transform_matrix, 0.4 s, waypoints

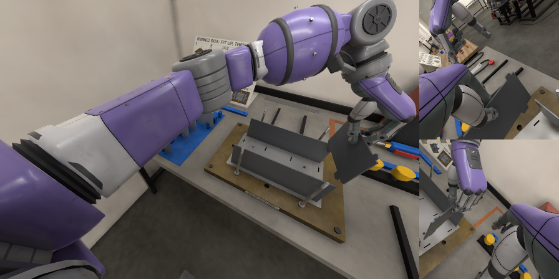R 490 -251 251, 0 0 -100, 96 30 0, 72, tips 15 -12 123, 16 105 124, 6 44 74, -10 40 66. L 542 -128 199, -2 -7 -100, 23 97 -7, 0, tips 18 -41 123, 20 -55 125, 7 -49 125, -11 -43 119. Base. Camera 173 42 431, 60 36 -71, 52 -85 0
right matrix: -0.296 0.955 0.001 0.490 0.955 0.296 0.000 -0.251 -0.001 0.001 -1.000 0.251; gripper: 0.072; thumb: 0.015 -0.012 0.123; index: 0.016 0.105 0.124; middle: 0.006 0.044 0.074; ring: -0.010 0.040 0.066
left matrix: -0.973 0.231 -0.016 0.542 0.232 0.970 -0.070 -0.128 -0.001 -0.072 -0.997 0.199; gripper: 0.000; thumb: 0.018 -0.041 0.123; index: 0.020 -0.055 0.125; middle: 0.007 -0.049 0.125; ring: -0.011 -0.043 0.119
base: 0.000 0.000 0.000

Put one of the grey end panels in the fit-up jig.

right matrix: -0.293 0.956 0.001 0.490 0.956 0.293 0.008 -0.251 0.007 0.003 -1.000 0.251; gripper: 0.071; thumb: 0.016 -0.011 0.123
left matrix: -0.909 0.415 -0.034 0.543 0.416 0.901 -0.119 -0.129 -0.019 -0.122 -0.992 0.191; thumb: 0.010 -0.072 0.106; index: 0.020 -0.034 0.115; middle: 0.005 -0.038 0.119; ring: -0.011 -0.041 0.118
base: 0.001 0.000 0.000
